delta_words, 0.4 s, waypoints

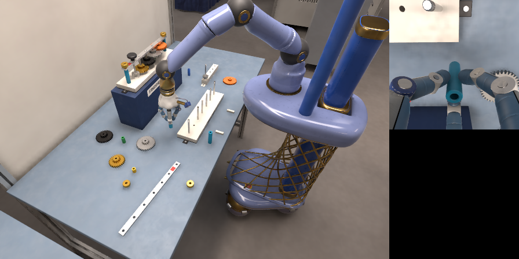R -113 725 776, -1 100 -1, -81 -1 -58, 13, tips 0 -14 146, 13 7 146, -13 7 146. Base. Camera 822, 0 71 70, 100 0 0

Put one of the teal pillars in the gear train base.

R right 55 up 75 near 11 tipaway 0 close 13t500513494i485491491m516491491 B500500500
